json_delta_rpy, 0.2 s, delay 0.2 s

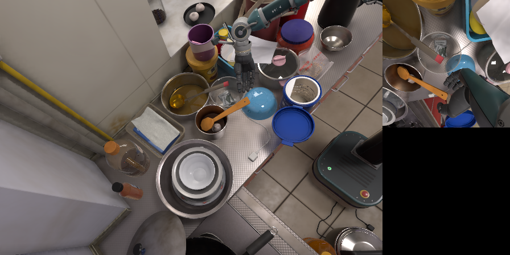R 381 -615 188, 70 60 -38, -37 -16 -92, 47, tips 15 16 124, 21 78 126, 4 78 125, -12 79 122, -28 81 109. Camera 773 -280 1017, -15 -40 -90, -70 69 -18

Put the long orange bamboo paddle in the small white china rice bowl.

{"arm": {"position": {"x": 12.8, "y": 9.2, "z": -12.4}, "rotation": {"roll": -0.3, "pitch": -0.3, "yaw": -0.3}, "grip": 0.35, "thumb": {"thumb_x": 0.0, "thumb_y": 1.3, "thumb_z": 0.0}, "index": {"index_x": 0.0, "index_y": -4.4, "index_z": 0.0}, "middle": {"middle_x": 0.0, "middle_y": -3.5, "middle_z": 0.0}, "ring": {"ring_x": 0.0, "ring_y": -3.4, "ring_z": 0.0}, "little": {"little_x": -0.1, "little_y": -3.7, "little_z": 0.0}}}
